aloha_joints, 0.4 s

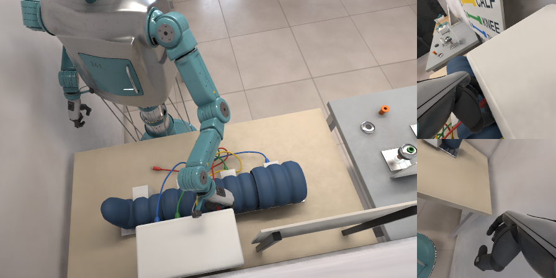R joints -42 21 -12 139 -10 -68 36, 184 -232 871, -17 3 -99, 97 -17 -17, 16, tips 17 25 106, 17 69 108, 7 44 74. L joints 33 33 -7 84 8 -109 113, 497 476 1000, 33 -14 -93, 37 -89 26, 4, tips 17 -33 106, 18 -59 108, 7 -45 63. Torso joints 429. Base. Camera 665 547 1928, -41 -16 -90, -22 97 -7
[0.584, 0.573, -0.123, 1.466, 0.135, -1.897, 1.965, 0.04, 0.017, -0.033, 0.106, 0.018, -0.059, 0.108, 0.007, -0.045, 0.063, -0.739, 0.363, -0.208, 2.419, -0.175, -1.180, 0.635, 0.17, 0.017, 0.025, 0.106, 0.017, 0.069, 0.108, 0.007, 0.044, 0.074, 0.429, 0.000, 0.000, 0.000]

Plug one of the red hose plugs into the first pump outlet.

[0.619, 0.567, -0.134, 1.408, 0.128, -1.871, 1.955, 0.00, 0.021, -0.053, 0.095, 0.023, -0.038, 0.093, 0.007, -0.045, 0.063, -0.730, 0.360, -0.211, 2.417, -0.175, -1.189, 0.632, 0.17, 0.016, 0.025, 0.106, 0.017, 0.069, 0.108, 0.007, 0.044, 0.074, 0.429, 0.000, 0.000, 0.000]
